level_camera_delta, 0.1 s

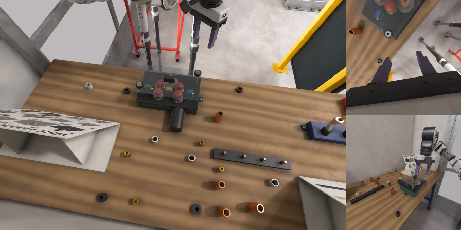R 107 389 489, 1 100 -1, -67 2 74, 60. Base. Camera 609, 0 90 44, 100 0 0

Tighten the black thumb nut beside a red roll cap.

R502493507501500500500 B500500500
